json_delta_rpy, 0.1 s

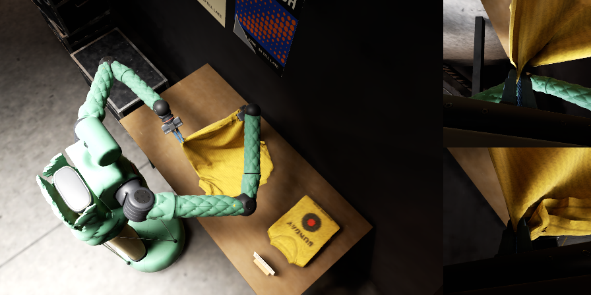R 862 -56 308, 9 51 -86, -100 4 -8, 3. L 466 -4 373, -3 -80 -59, 96 -19 21, 4. Base. Camera 95 -910 2184, 26 36 -90, 78 -62 -3

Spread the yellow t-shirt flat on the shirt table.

{"right": {"position": {"x": -0.4, "y": 4.2, "z": -2.5}, "grip": 0.00}, "left": {"position": {"x": -0.3, "y": 4.4, "z": -2.7}, "rotation": {"roll": 0.5, "pitch": 0.1, "yaw": 0.3}, "grip": 0.00}, "base": {"forward": -0.1, "left": -0.1, "turn_left": -0.1}}
